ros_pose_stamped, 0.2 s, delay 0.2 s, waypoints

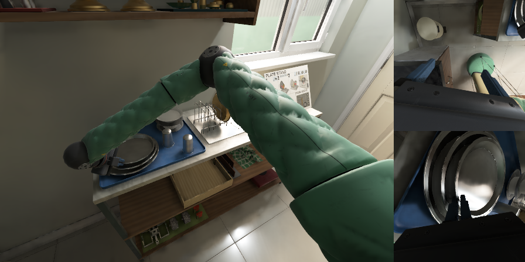R 666 219 33, 52 -26 -81, 73 -36 58, 7. L 443 529 310, 0 0 -100, 0 -100 0, 110. Base. Camera 144 -10 573, 77 -17 -62, -21 -98 1
right_pose: {position: {x: 0.6660, y: 0.2189, z: 0.0333}, orientation: {x: 0.809, y: 0.502, z: 0.162, w: 0.259}}
right_gripper: {position: 0.0067}
left_pose: {position: {x: 0.4434, y: 0.5291, z: 0.3095}, orientation: {x: -1.000, y: 0.000, z: 0.001, w: 0.000}}
left_gripper: {position: 0.1100}
base: {forward: 0.0000, left: 0.0000, turn_left: 0.000}

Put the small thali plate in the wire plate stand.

right_pose: {position: {x: 0.6662, y: 0.2189, z: 0.0373}, orientation: {x: 0.809, y: 0.504, z: 0.160, w: 0.258}}
right_gripper: {position: 0.0000}
left_pose: {position: {x: 0.4439, y: 0.5290, z: 0.3095}, orientation: {x: -1.000, y: 0.000, z: 0.001, w: 0.000}}
base: {forward: -0.0001, left: 0.0002, turn_left: 0.000}
